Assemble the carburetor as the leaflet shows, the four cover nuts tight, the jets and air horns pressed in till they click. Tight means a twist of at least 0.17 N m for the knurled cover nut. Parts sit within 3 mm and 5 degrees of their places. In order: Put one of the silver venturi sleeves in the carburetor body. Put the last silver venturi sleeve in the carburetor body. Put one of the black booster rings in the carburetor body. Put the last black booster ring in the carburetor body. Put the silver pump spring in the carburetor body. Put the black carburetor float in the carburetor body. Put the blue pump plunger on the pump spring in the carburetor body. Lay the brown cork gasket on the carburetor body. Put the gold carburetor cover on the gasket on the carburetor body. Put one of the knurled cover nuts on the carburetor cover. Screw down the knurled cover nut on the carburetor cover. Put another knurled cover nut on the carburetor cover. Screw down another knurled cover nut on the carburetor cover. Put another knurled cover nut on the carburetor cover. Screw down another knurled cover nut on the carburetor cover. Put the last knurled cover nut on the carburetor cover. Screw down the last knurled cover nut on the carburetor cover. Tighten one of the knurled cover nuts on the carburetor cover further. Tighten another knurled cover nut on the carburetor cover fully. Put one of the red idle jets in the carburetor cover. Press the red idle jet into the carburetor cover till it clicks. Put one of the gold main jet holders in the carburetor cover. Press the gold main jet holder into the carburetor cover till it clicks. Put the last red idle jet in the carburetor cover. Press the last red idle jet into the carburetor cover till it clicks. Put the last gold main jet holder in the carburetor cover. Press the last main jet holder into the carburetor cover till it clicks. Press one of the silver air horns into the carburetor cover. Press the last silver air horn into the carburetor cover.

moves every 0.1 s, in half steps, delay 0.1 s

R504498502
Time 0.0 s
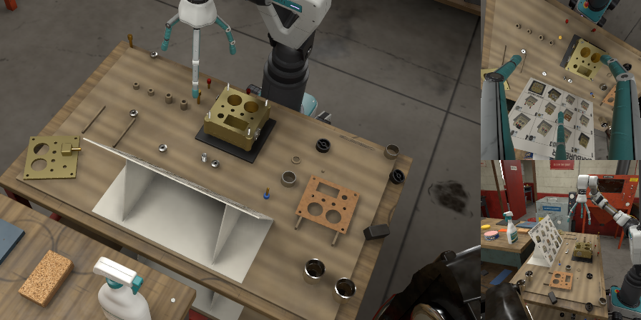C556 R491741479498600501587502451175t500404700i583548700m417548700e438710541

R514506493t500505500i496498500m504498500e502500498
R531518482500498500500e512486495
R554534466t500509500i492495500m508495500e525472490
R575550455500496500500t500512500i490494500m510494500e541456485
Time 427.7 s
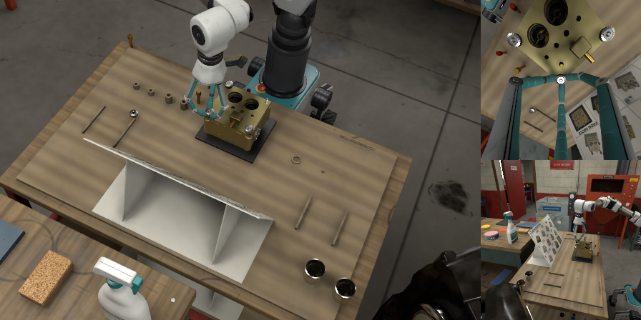C556 R498781474499600502473502404015t500484699i515507699m493507697e464714559

R522498495500552498500e512490497
R522498495500550498500t501531488i462476479m523475485
R506498500500486500500t500532487i459482480m529479483
hold
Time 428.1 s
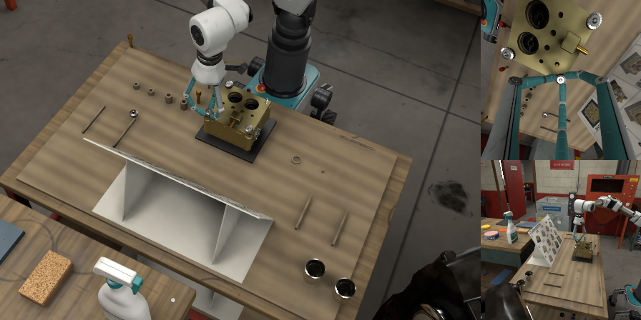C556 R498782474500600503449503414016t500484699i517504699m495508697e466712559

hold
Ri461479480
hold
R508498497498508500500i462477480
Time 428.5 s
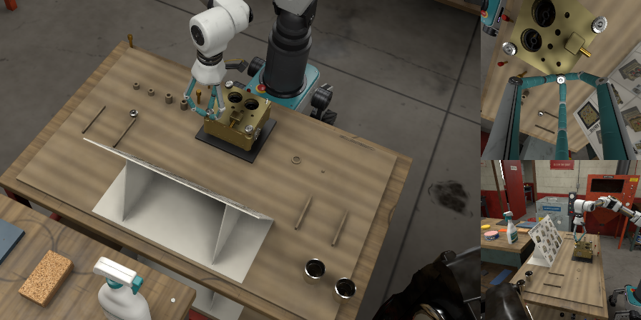C556 R498782474499600503462503407015t500484698i515507699m495508697e464713559

R512498497498524500500
R512498495498538500500
R514498495500548500500
R514498493500552500500
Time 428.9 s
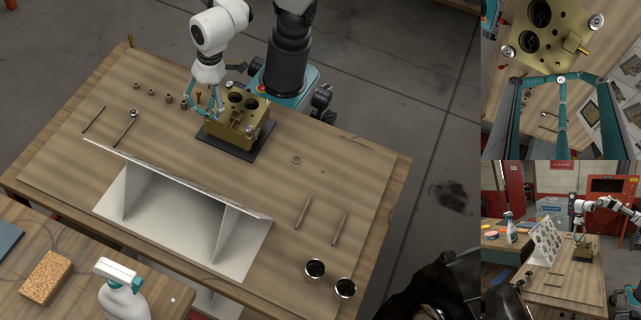C556 R497782474500600503451502413015t500484699i517505699m497508696e465713559

R514498493498554500500
R513498491498546500500i458482479m523478484
hold
R513498489498516500500i456485479m522477484
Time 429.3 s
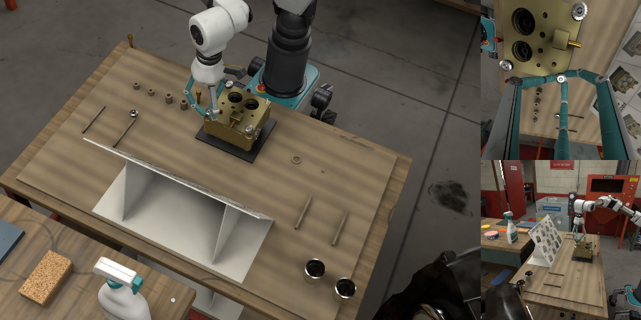C556 R497782474500600503430502429018t500484698i521501699m501509695e465712559

R504498498500492502500
R496498502i463485483m522473484
R498498502500490500500
hold
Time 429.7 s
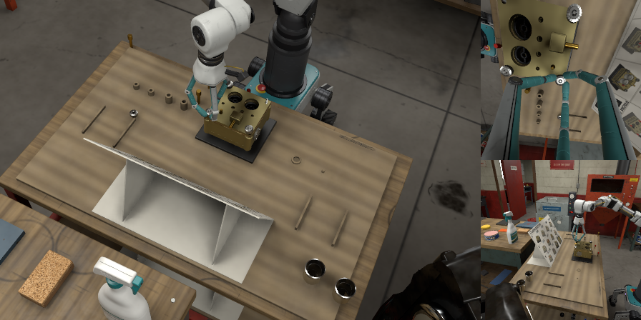C556 R498782474500600504431502428017t500484699i516502698m501512695e465712559

Ri463484482m521472484
Rt500517494i480491492m512487493
Rt500499500i499500500m500500501
Ri500501500m499500500
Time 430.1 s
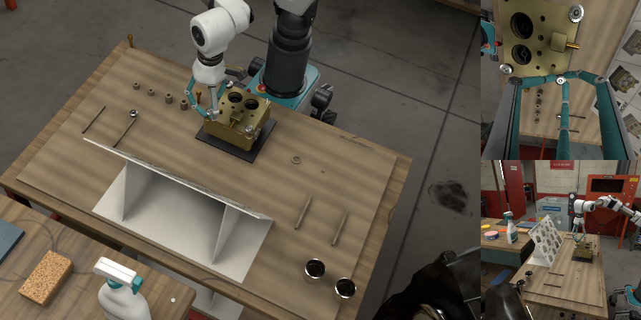C556 R498782474500600504431503427018t500483699i518502699m501512695e465712560

Rt500499500i500501500m498501500
Rt500499500i500501500m498501500
Rt500498500i501501500m497501500
Rt500491500i505507500m485504502
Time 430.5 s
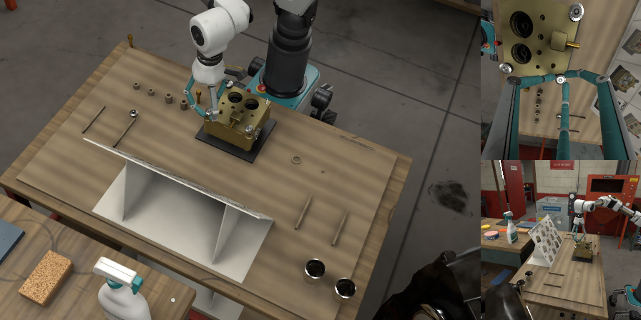C556 R497782474500600503432503427023t500480699i520503699m499513696e464712560

Rt500488500i508512500m480503503
Rt500493500i505509500m482501502
Rt500499500i501504500m490500501
R502496500i499501500m495499501
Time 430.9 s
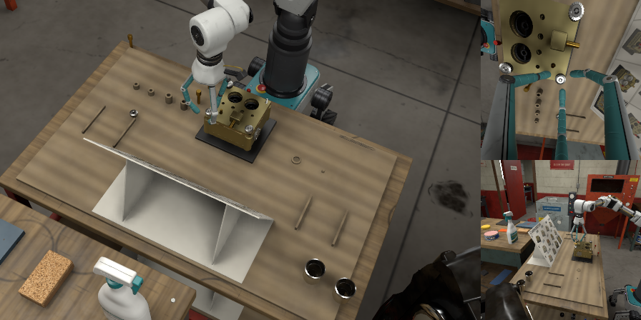C556 R497782474500600503432503427045t500470699i526514699m477515699e464712560

R502490502498500498500
R502484502
R502476502
R502476502498500498500
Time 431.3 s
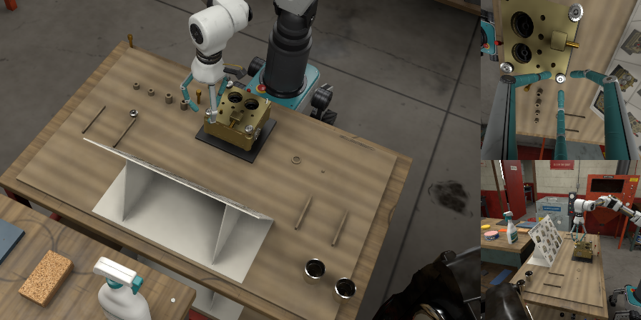C556 R497780474501600503432502427046t500470699i526514699m475515699e464712561

hold
hold
hold
hold
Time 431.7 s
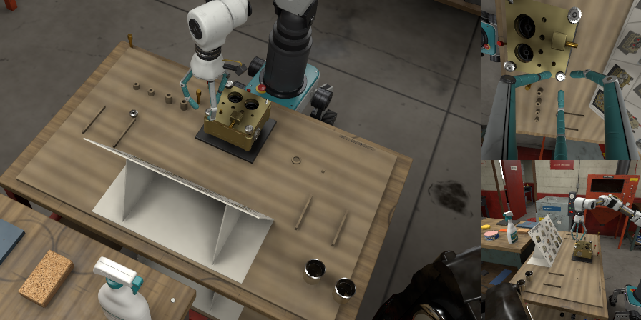C556 R497778474502600502432502427046t500470699i526514699m475515699e464711561

hold
hold
R500498502
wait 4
R490488505500490502500
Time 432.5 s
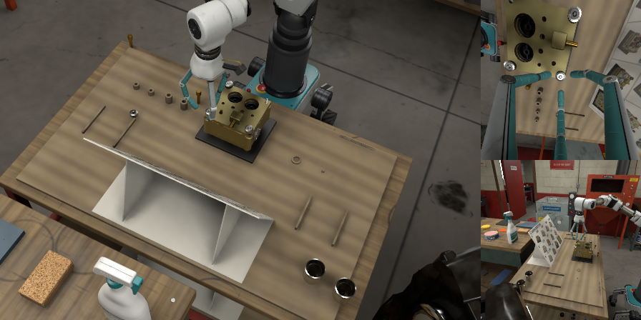C556 R497778474502600502432502427046t500470699i526514699m475515699e464711561

R473480510500480502500t500502500i498499500m501499500
R445484518500468500500i496498499m504497499e469504520
R420500525500460500500t500507499i491495498m510494498
R398518533500454500500t500501500i499500500m501499500
